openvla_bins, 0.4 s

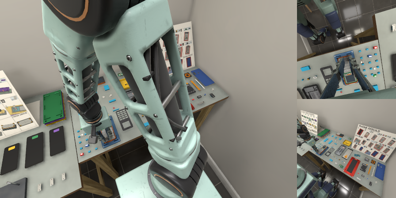R -192 173 627, 0 62 78, -90 34 -26, 18. Base. Camera 660, 0 -62 -78

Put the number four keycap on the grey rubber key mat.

171 99 146 128 135 137 40 128 128 128
